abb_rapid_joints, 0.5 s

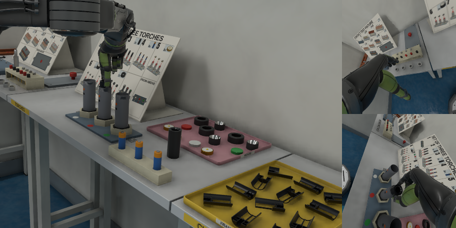R joints 48 97 -52 118 110 -50 -30, 371 -358 138, 0 1 -100, 71 71 1, 18, tips 15 24 124, 15 68 125, 6 45 62, -10 43 55, -22 42 50. L joints 87 67 -77 140 62 -86 72, 390 215 182, 0 -1 -100, -100 0 0, 96, tips 15 12 123, 21 -106 124, 4 -106 125, -13 -107 122, -28 -104 102. Torso joints 380. Base. Camera -569 -1053 422, 85 43 -31, 47 -88 7
T_ROB_R: MoveAbsJ [47.7,97.3,-52.3,118.1,110.3,-50.0,-30.0], vmax, fine, tool0;
T_ROB_R: g_MoveTo 17.7;
T_ROB_R: Set_thumb [14.6,23.8,124.1];
T_ROB_R: Set_index [15.0,67.9,125.2];
T_ROB_R: Set_middle [6.3,45.2,62.5];
T_ROB_R: Set_ring [-9.9,43.2,55.5];
T_ROB_R: Set_little [-21.9,41.7,50.4];
T_ROB_L: MoveAbsJ [87.2,67.2,-77.0,139.9,62.0,-85.7,72.2], vmax, fine, tool0;
T_ROB_L: g_MoveTo 96.0;
T_ROB_L: Set_thumb [15.0,12.0,123.1];
T_ROB_L: Set_index [21.1,-105.7,124.2];
T_ROB_L: Set_middle [4.0,-106.2,125.3];
T_ROB_L: Set_ring [-12.6,-106.9,121.5];
T_ROB_L: Set_little [-28.1,-104.4,102.2];
Set_torso [380.2];
Set_base [0.0,0.0,0.0];

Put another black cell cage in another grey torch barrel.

T_ROB_R: g_MoveTo 24.5;
T_ROB_R: Set_thumb [14.6,19.3,124.2];
T_ROB_R: Set_index [14.9,73.6,125.2];
T_ROB_R: Set_middle [6.3,44.2,66.5];
T_ROB_R: Set_ring [-9.9,42.1,57.5];
T_ROB_R: Set_little [-21.9,41.7,52.4];
